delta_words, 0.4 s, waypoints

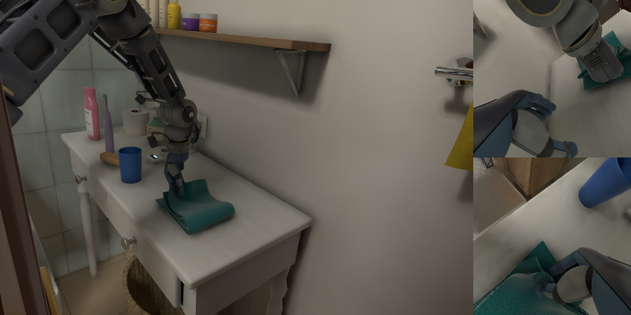R -119 404 711, 38 77 -51, -46 63 62, 1, tips 13 28 105, 18 42 105, 3 40 106, -10 37 100. L -140 308 885, 3 100 1, -96 3 29, 55, tips 13 -5 104, 17 -73 105, 4 -73 105, -10 -74 103. Camera 1200, 3 38 93, 100 -8 0

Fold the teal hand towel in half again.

R left 3 down 5 away 3 tipaway 0 close 1t504535482i497481490m501489494r500500500 L right 1 near 1 ccw 1 open 1t500500500i500500500m500500500r500500500
